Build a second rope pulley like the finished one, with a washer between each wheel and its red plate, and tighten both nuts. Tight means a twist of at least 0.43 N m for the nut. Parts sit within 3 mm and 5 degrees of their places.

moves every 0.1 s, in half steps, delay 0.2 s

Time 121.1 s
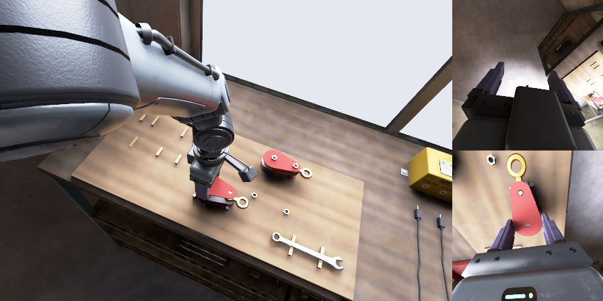C555 R498637320498600500464500407057e474513272 L331571393503600501600496503094e283501336

R500508500
R500508500
R500508500
R502508500
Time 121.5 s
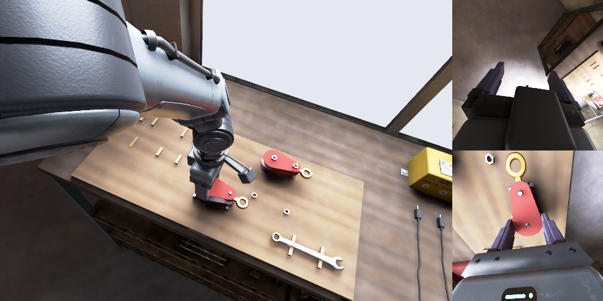C555 R498639320498600500464500407057e475514273 L331571393504600501600496503094e283501336

R502506500
R500504500
hold
R500502500
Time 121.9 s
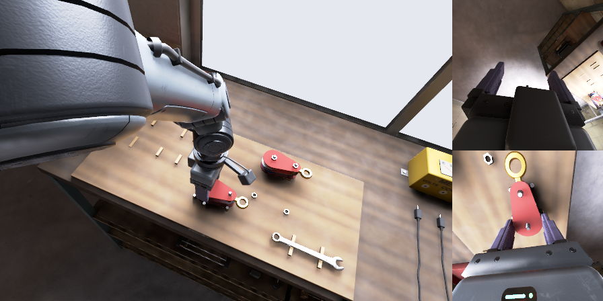C555 R498640320499600500464500407057e475515273 L331571393504600501600496503094e283501336

hold
R500500500
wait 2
R500500500500500500514
R500500500500500500510
hold
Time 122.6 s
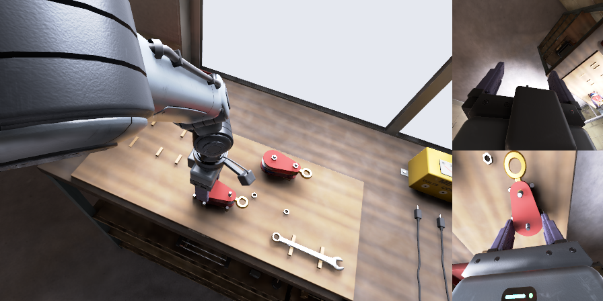C555 R498640320499600500464500407056e475515273 L331571393504600501600496503094e283501336

hold
hold
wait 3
R500492500
R500486500
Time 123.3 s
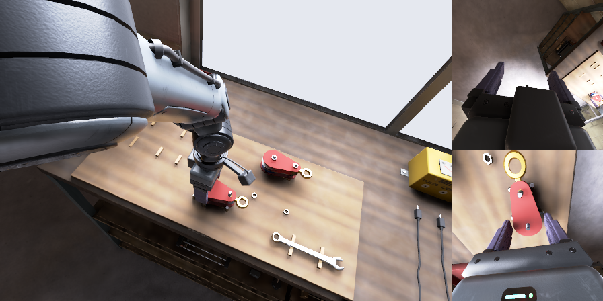C555 R498640320499600500464500407067e475515273 L331571393504600501600496503094e283501336

R500480500
R500476500
R500472500
R502472500500498500492
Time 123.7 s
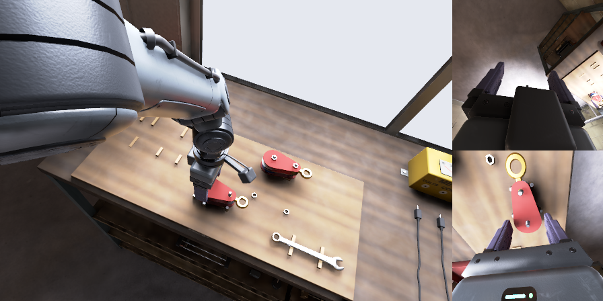C555 R498636320499600500464500407067e474513272 L331571393504600501600496503094e283501336

R510472501500492500500
R518474501500486500469
R529484499500480500500
R539494500500474500462
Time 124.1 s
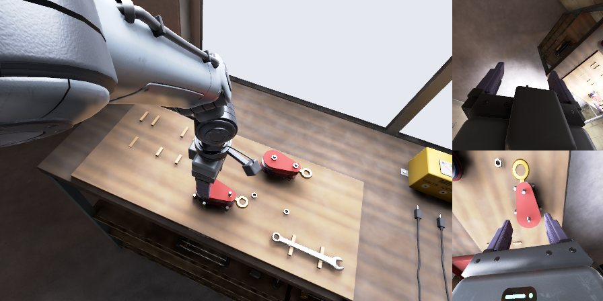C555 R500630320499600500469500405062e472509271 L331571393504600501600496503094e283501336

R543500501500470500500
R543500501500468500500
R543500501500468500500
R543502501500470500500
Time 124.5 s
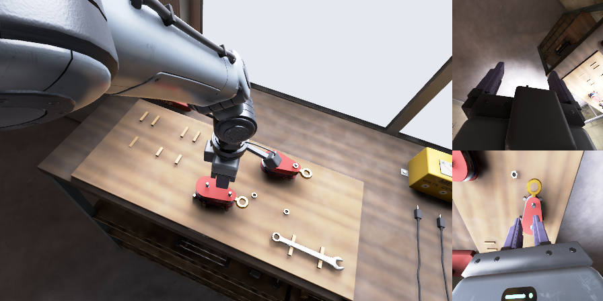C555 R510629320499600500491500400024e472509274 L331571393504600501600496503094e283501336

R543502501500470500500
R543502503500470498500
R543500501500470498500
R541502500500472500500
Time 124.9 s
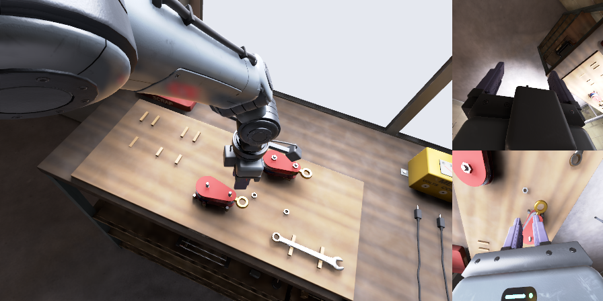C555 R519630321499600500514500401024e473512279 L331571393504600501600496503094e283501336

R539504502500476500500
R535508501500482498500
R523518500500490498500
R511528499
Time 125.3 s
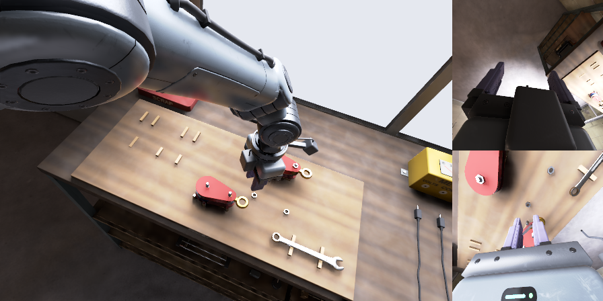C555 R528631321499600500532500405024e474515283 L331571393503600501600496503094e283501336

R504528501500500500500
R502526500
R502522500
R500518500
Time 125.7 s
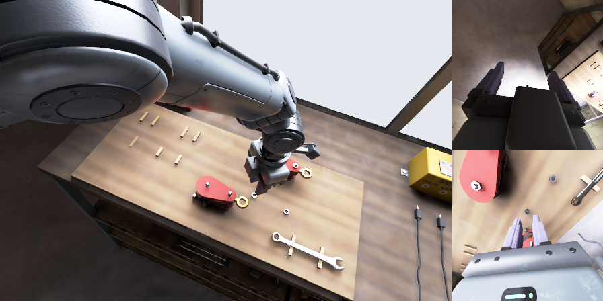C555 R529637321499600499533500406024e476520284 L331571393503600501600496503094e283501336

hold
R500502502
hold
hold
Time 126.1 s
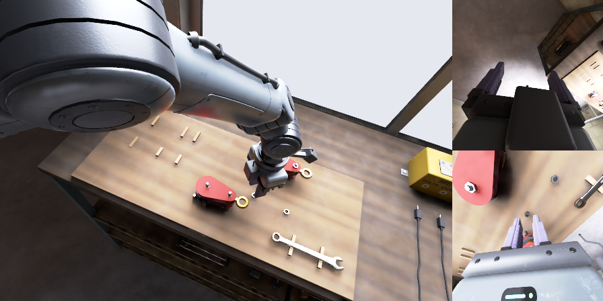C555 R529639321499600499533500406024e477521284 L331571393504600501600496503094e283501336

R500500498
hold
R500500500
R500506500
R500514500
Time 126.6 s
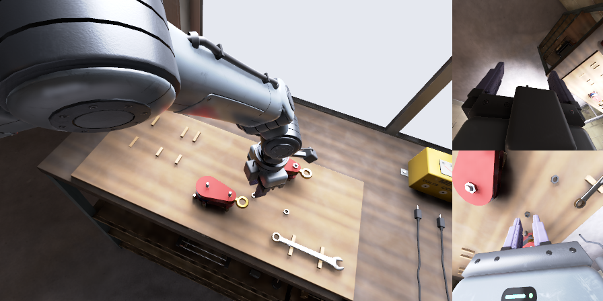C555 R529639321499600499533500406024e477521284 L331571393504600501600496503094e283501336

R500520500
R500522500500500500497
R500524500
R500524500
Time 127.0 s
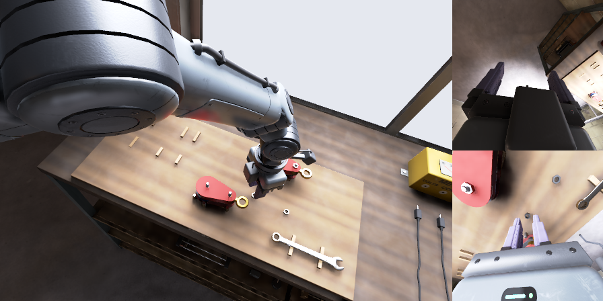C555 R529642321499600499533500406024e478524285 L331571393504600501600496503094e283501336

R498522500
R500516500
hold
R500502500
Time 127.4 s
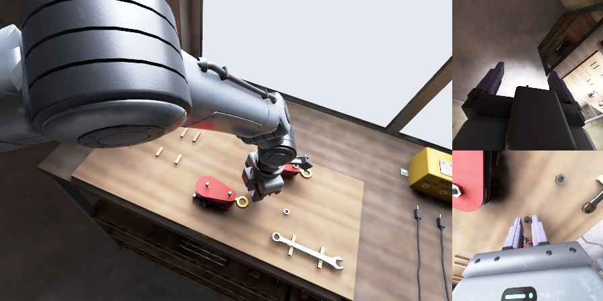C555 R529647321499600499533500406021e479527285 L331571393503600501600496503094e283501336

hold
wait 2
R500504500
R500506502
R500508502498500500500
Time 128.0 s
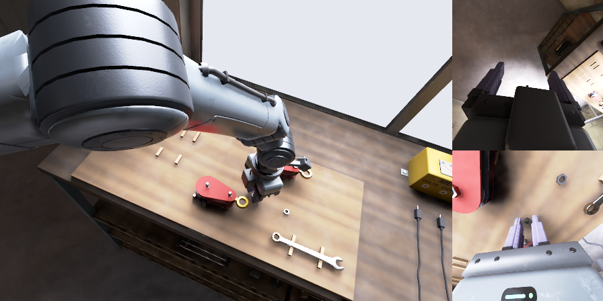C555 R529648321499600499533500406021e479528285 L331571393504600501600496503094e283501336

R500506500
R500506500
R500504500
hold
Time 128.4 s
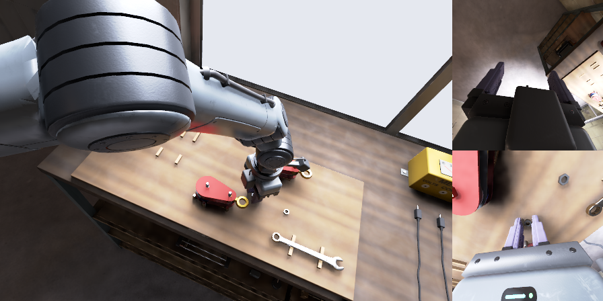C555 R529649321499600499533499406021e479529286 L331571393504600501600496503094e283501336

R500502500
hold
hold
R500500500500500500493
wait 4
R500500500500500500494
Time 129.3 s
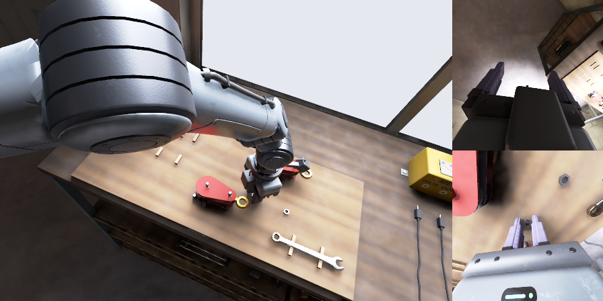C555 R529650321499600499533499406016e480530286 L331571393504600501600496503094e283501336

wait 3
R500500500500500500495
hold
hold
R500494500
R500488500
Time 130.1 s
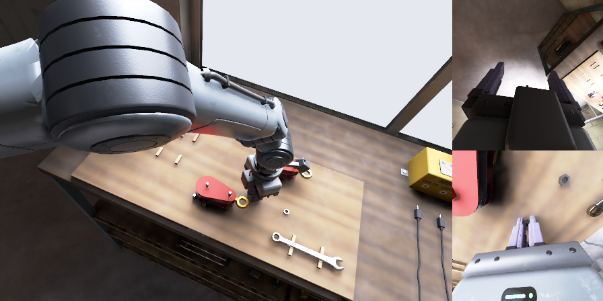C555 R529650321499600499533499406012e480530286 L331571393504600501600496503094e283501336

R500482500
R500478500
R502474500
R500472500
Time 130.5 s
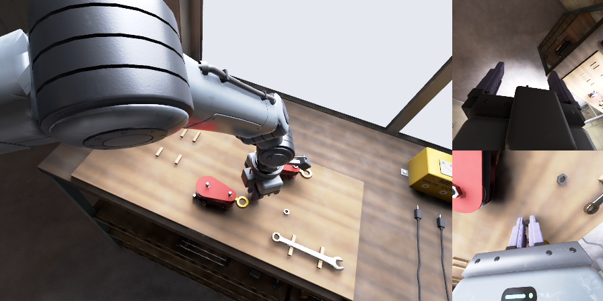C555 R529646321499600499533499406012e479527285 L331571393504600501600496503094e283501336

R500468500
R500466500
R500464500
R498464500
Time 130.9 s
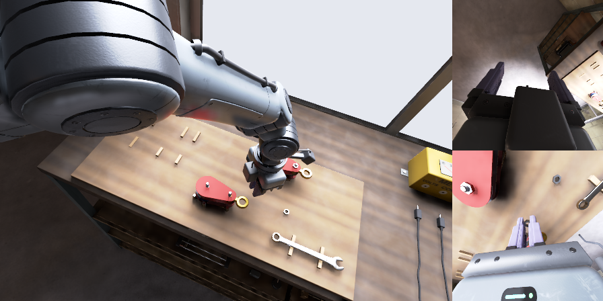C555 R529640321499600499533499406012e478523285 L331571393504600501600496503094e283501336

R494462499
R490464499e484468496
R477474500e485470494
R465486499e488474491
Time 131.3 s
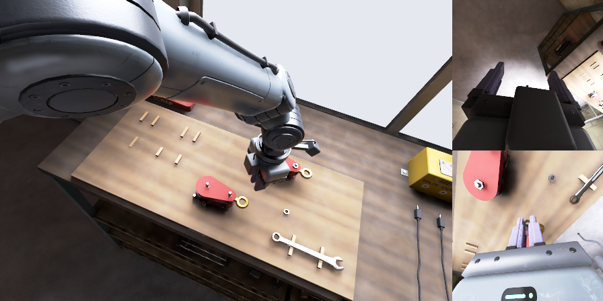C555 R528631321499600499533499406012e474515284 L331571393504600501600496503094e284502336

R459494500e491478487
R457498499501500502500e491480487
R457500499
R457500499
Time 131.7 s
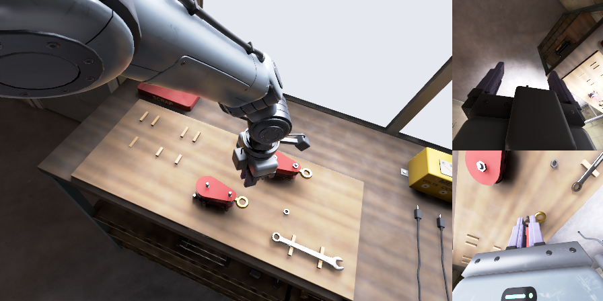C555 R519629321499600499533500406012e472510281 L331571393503600501600496503094e284501336

R459500500
R461500500
R461500498
R461500498
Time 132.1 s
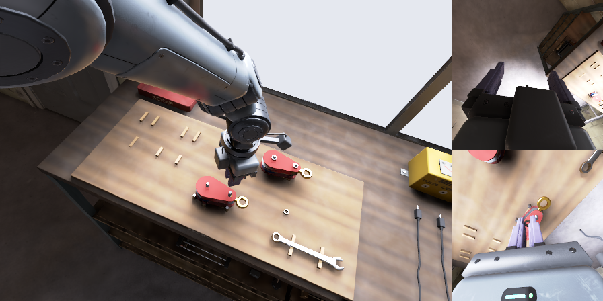C555 R510629321499600499533500406012e470507279 L331571393504600501600496503094e284501336

R463500499
R465500499
R469504500
R475510500
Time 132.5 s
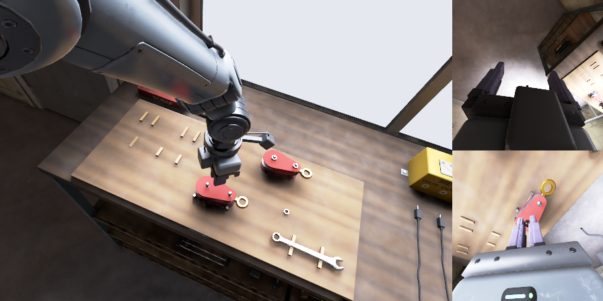C555 R502629321499600499533500406012e469504277 L331571393504600501600496503094e284501336

R482516499
R490518499
R496518499
R500516500
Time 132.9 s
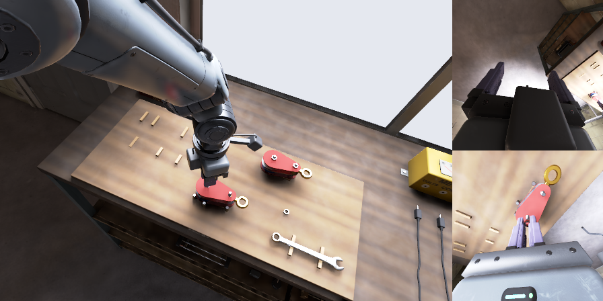C555 R498632321499600499533500406012e469505277 L331571393503600501600496503094e284501336

R500510500
hold
hold
hold
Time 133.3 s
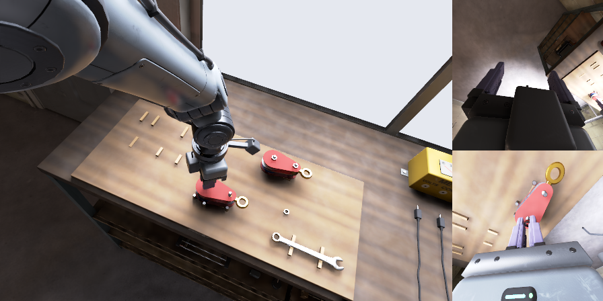C555 R498634321498600499533500406012e470507278 L331571393504600501600496503094e284501336

hold
R502500499
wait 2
R500502500
hold
R500502500
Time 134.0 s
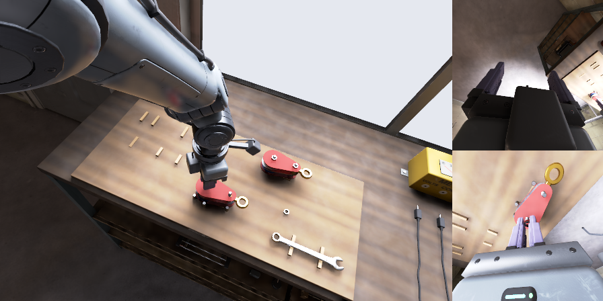C555 R498635321498600499533500406012e470507278 L331571393504600501600496503094e284501336

R502502500
hold
R500502500
hold
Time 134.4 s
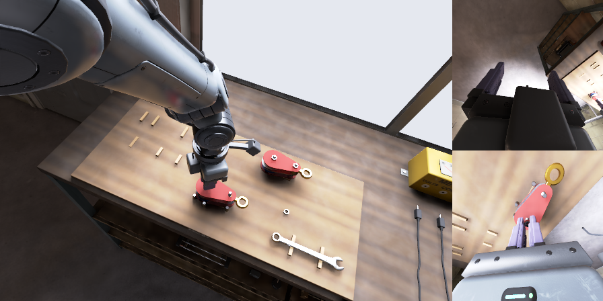C555 R498635321498600499533500406012e471507278 L331571393504600501600496503094e284501336

R498502500
R500502500
R500504500
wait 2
R500502500
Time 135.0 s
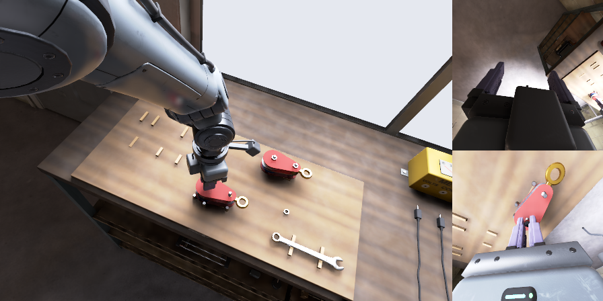C555 R498636321498600499533500406012e471508278 L331571393504600501600496503094e284502336

hold
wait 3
R500502502
hold
hold
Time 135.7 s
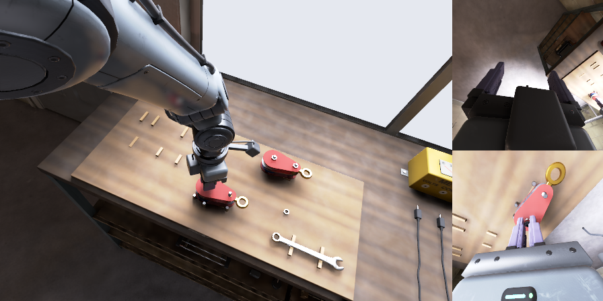C555 R498636321498600499533500406012e471508278 L331571393504600501600496503094e284501336

hold
R500502500
hold
R500502500
hold
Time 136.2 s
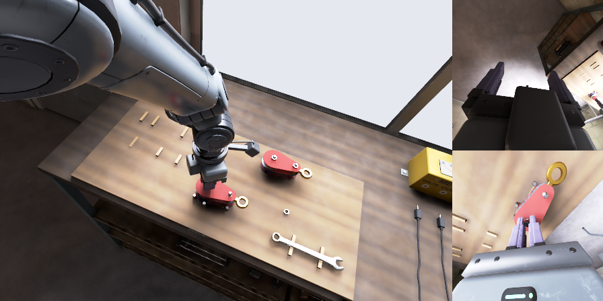C555 R498637321498600499533500406012e471509278 L331571393504600501600496503094e284501336

R500502500
hold
R500502500
hold
R500502498
R500504498
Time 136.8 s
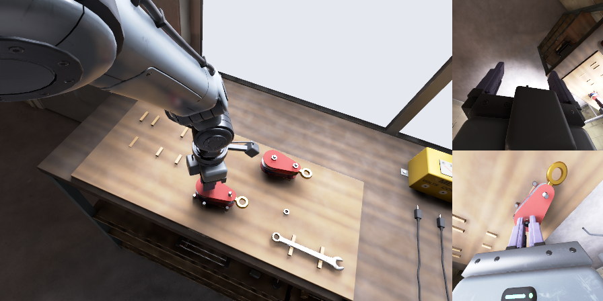C555 R498637321499600499533500406012e472509278 L331571393504600501600496503094e284501336

R500500500
hold
hold
hold
hold
hold
R500500498500500500506
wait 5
R500500500500504500500
R500500500500514500500
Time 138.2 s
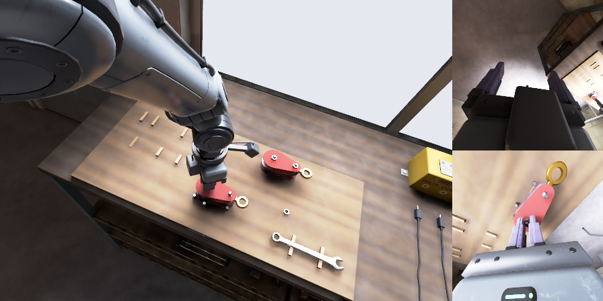C555 R498637321499600499534500406012e471509278 L331571393503600501600496503094e284501336

R500500500500524500500
R500500500500530500500
R500500500500532500500
R500500500500530500500
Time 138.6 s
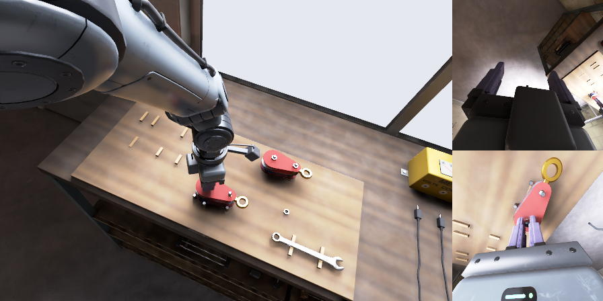C555 R498637321498600499518500402012e472510277 L331571393504600501600496503094e284501336

R500500500500530500500
R500500500500530500500
R500500500500530500500
R500500500500530500500
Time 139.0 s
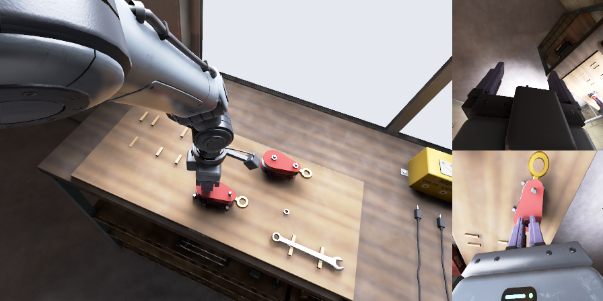C555 R498637321498600500495500400012e473511275 L331571393504600501600496503094e284501336

R500500500500530500500
R500500500500530500500
R500500500500530500500
R500500500500530500500
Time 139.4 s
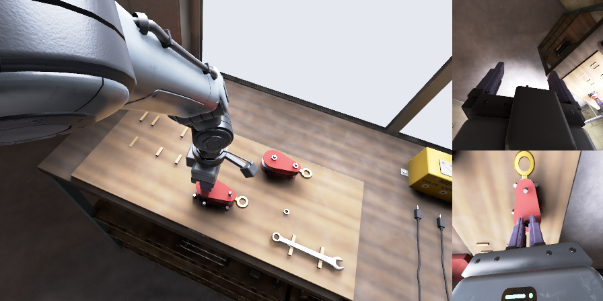C555 R498637320498600500472500404012e473512274 L331571393504600501600496503094e284501336

R500500500500530500500
R500500500500530500500
R500500500500530500500
R500500500500530500500
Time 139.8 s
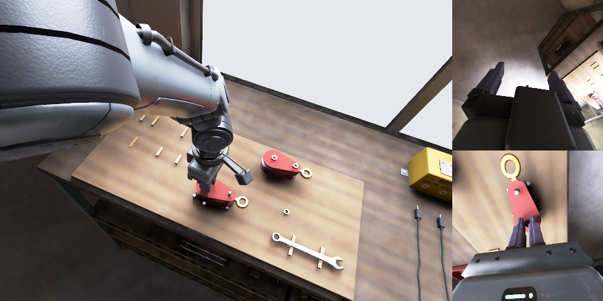C555 R498637320498600501450500413012e474513272 L331571393504600501600496503094e284501336

R500500500500528500500
R500500500500516500500
hold
hold
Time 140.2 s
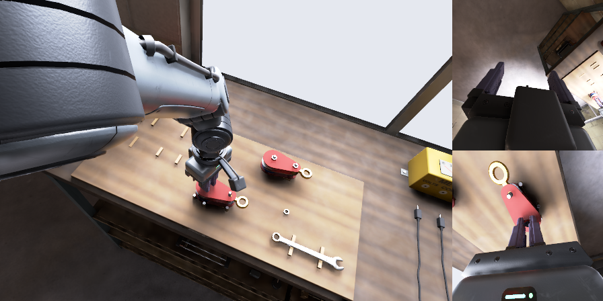C555 R498637320499600501435500424012e474514271 L331571393504600501600496503094e284501336

R500500500500508500500
R500500500500534500500
R500500500500560500500
R500500500500572500500
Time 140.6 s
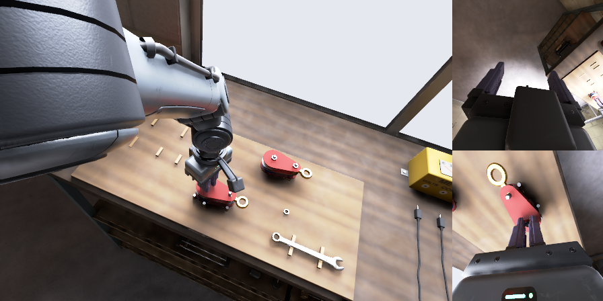C555 R498637320499600501427500432012e475515270 L331571393504600501600496503094e284502336

R500500500500576500500
R500500500500576500500
R500500500500574500500
R500500500500574502500
